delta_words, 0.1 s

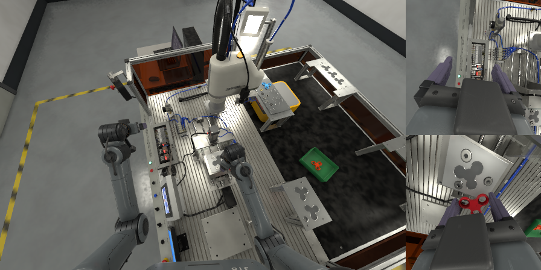R 131 750 173, 0 100 0, 62 0 78, 70. L -350 612 330, -11 82 56, 98 0 21, 94. Base. Camera 977, 0 91 42, 100 0 0

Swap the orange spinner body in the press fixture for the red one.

R left 31 down 11 away 24 tipaway 0 close 10 L right 0
